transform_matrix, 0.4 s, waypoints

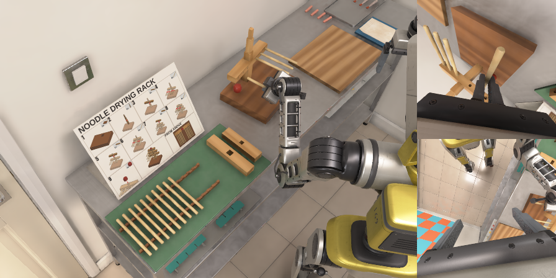R 340 29 445, 0 0 -100, 0 100 0, 110. L 497 386 144, 61 33 -72, -78 41 -47, 9. Base. Camera -570 426 1253, 58 10 -81, 17 -99 0
right matrix: -1.000 0.000 0.001 0.340 0.000 1.000 0.000 0.029 -0.001 0.000 -1.000 0.445; gripper: 0.110
left matrix: -0.140 -0.782 0.608 0.497 -0.852 0.407 0.329 0.386 -0.504 -0.472 -0.723 0.144; gripper: 0.009
base: 0.000 0.000 0.000

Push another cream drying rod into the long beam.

right matrix: -1.000 0.000 0.000 0.340 0.000 1.000 0.000 0.029 0.000 0.000 -1.000 0.445
left matrix: -0.127 -0.769 0.627 0.548 -0.859 0.402 0.319 0.383 -0.497 -0.498 -0.711 0.143; gripper: 0.000
